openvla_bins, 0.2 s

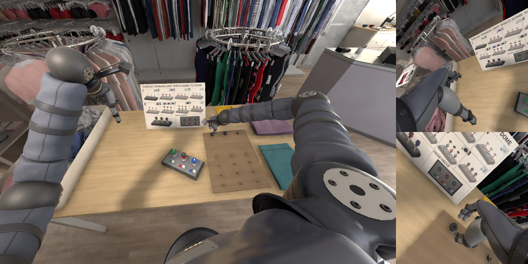R 95 -13 850, 0 68 74, -24 -72 66, 36, tips 15 21 124, 24 72 125, 7 73 125, -10 40 66, -21 39 59. L -305 -81 492, 0 67 74, 47 65 -59, 96, tips 15 12 123, 21 -106 124, 4 -106 125, -13 -107 122, -28 -104 102. Base. Camera 687, 0 -67 -74

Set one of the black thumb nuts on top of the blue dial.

128 133 134 128 128 128 96 128 128 128 128 128 128 128 128 128 128 128 128 128 128 128 128 128 128 128 128 128 255 128 128 128 128 128 128 128 128 128 128 128 128 128 128 128 128 128 128
